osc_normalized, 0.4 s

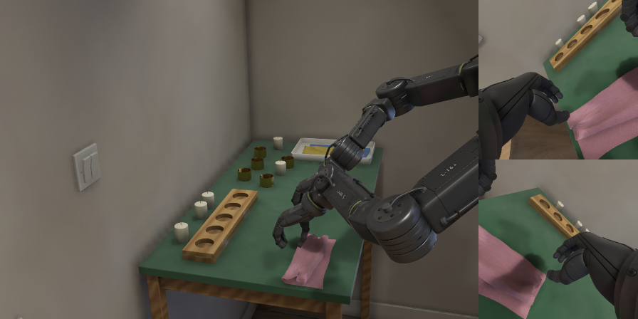R 540 -73 95, 4 0 -100, 100 -1 4, 24, tips 12 21 105, 17 58 105, 4 58 105, -11 59 103, -24 60 92. L 541 104 95, 4 0 -100, -100 1 -4, 25, tips 13 -20 104, 17 -58 105, 3 -58 105, -11 -58 102, -23 -60 91. Base. Camera 272 1240 749, 31 -89 -35, -95 -31 -5

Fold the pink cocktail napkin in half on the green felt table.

[0.006, 0.003, 0.002, 0.005, 0.024, -0.001, 0.39, 0.000, 0.000, 0.000, 0.000, 0.000, 0.000, 0.000, 0.000, 0.000, 0.000, 0.000, 0.000, 0.000, 0.000, 0.000, 0.000, -0.003, 0.003, -0.001, 0.020, 0.001, 0.38, 0.000, 0.000, 0.000, 0.000, 0.000, 0.000, 0.000, 0.000, 0.000, 0.000, 0.000, 0.000, 0.000, 0.000, 0.000, 0.000, 0.000, 0.000]
